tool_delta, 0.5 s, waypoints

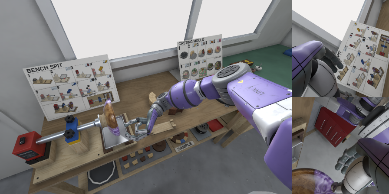R -75 460 259, -98 -5 -21, 20 24 -95, 26, tips 15 26 124, 24 67 125, 6 67 125, -10 40 66. L -486 253 251, -23 91 35, -35 26 -90, 53, tips 15 -13 124, 21 -81 126, 4 -81 125, -12 -81 122. Base. Head -22 45. Camera 596, 0 71 70, 100 0 0

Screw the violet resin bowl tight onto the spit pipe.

R534505528499497482501t500500500i500499500m500501501r500500500 L500500500500500500501t500499500i500500500m500500500r500500500
